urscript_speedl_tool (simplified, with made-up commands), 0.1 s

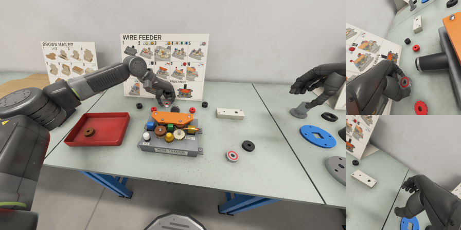R 406 241 304, -14 99 3, 10 -2 100, 58, tips 15 11 124, 21 83 126, 4 83 125, -12 84 122, -27 85 109. L -41 376 454, 0 100 0, -93 0 -37, 20, tips 15 -23 124, 15 -72 125, 7 -43 73, -10 -40 65, -21 -39 59. Base. Head 8 35. Camera 394, -2 72 70, 100 3 0

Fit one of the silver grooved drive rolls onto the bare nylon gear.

right: speedl(in_tool([0.000, 0.000, 0.000, 0.00, 0.00, 0.00]), a=5)
right: rq_move(102)
right: set_thumb([0.000, 0.000, 0.000])
right: set_index([0.000, 0.000, 0.000])
right: set_middle([0.000, 0.000, 0.000])
right: set_ring([0.000, 0.000, 0.000])
right: set_little([0.000, 0.000, 0.000])
left: speedl(in_tool([0.000, 0.000, 0.000, 0.00, 0.00, 0.00]), a=5)
left: rq_move(244)
left: set_thumb([0.000, 0.000, 0.000])
left: set_index([0.000, 0.000, 0.000])
left: set_middle([0.000, 0.000, 0.000])
left: set_ring([0.000, 0.000, 0.000])
left: set_little([0.010, 0.000, -0.014])
set_base([0.000, 0.000, 0.00])
set_head([0.00, 0.00])
